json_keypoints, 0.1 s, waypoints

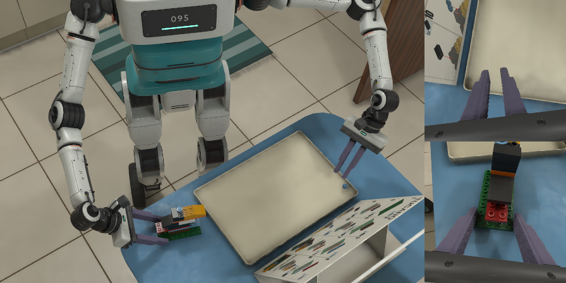R 549 -124 17, -5 73 -68, 100 7 0, 62. L 470 445 75, 30 -38 -87, -78 -63 0, 19. Base. Camera 1241 -133 1462, -56 12 -82, 18 98 3
{"right": {"points": [554.4, -211.8, 98.5, 507.5, -126.8, 16.9, 589.6, -121.2, 17.0]}, "left": {"points": [433.9, 490.3, 179.9, 455.3, 432.4, 75.2, 485.5, 457.0, 75.0]}, "base": [0.0, 0.0, 0.000]}

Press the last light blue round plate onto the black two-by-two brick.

{"right": {"points": [553.8, -211.9, 95.7, 511.7, -126.5, 14.0, 584.0, -121.7, 13.9]}, "left": {"points": [429.9, 523.0, 174.1, 447.6, 462.3, 69.2, 485.4, 493.5, 69.0]}, "base": [0.5, -0.1, 0.000]}
